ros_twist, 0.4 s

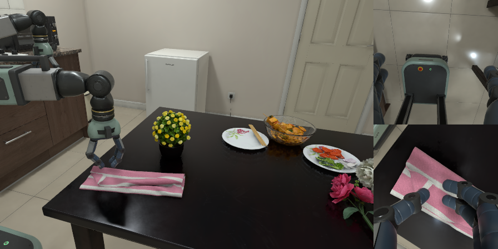R 221 -612 52, -2 2 -100, 75 -65 -3, 16, tips 0 -17 145, 12 17 146, -12 16 147. L 585 -80 191, 0 0 -100, 0 -100 0, 126, tips 0 75 145, 12 -74 147, -12 -74 147. Camera -311 -1002 469, 88 24 -41, 28 -96 4

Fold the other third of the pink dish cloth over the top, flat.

right_twist: {linear: {x: 0.017, y: -0.012, z: -0.064}, angular: {x: -0.02, y: -0.01, z: -0.01}}
right_gripper: {position: 0.009}
right_thumb: {thumb_x: 0.000, thumb_y: 0.011, thumb_z: -0.004}
right_index: {index_x: 0.000, index_y: -0.007, index_z: -0.003}
right_middle: {middle_x: 0.000, middle_y: -0.010, middle_z: -0.003}
left_twist: {linear: {x: 0.000, y: 0.000, z: 0.000}, angular: {x: 0.00, y: 0.00, z: 0.00}}
left_gripper: {position: 0.126}
left_thumb: {thumb_x: 0.000, thumb_y: 0.000, thumb_z: 0.000}
left_index: {index_x: 0.000, index_y: 0.000, index_z: 0.000}
left_middle: {middle_x: 0.000, middle_y: 0.000, middle_z: 0.000}
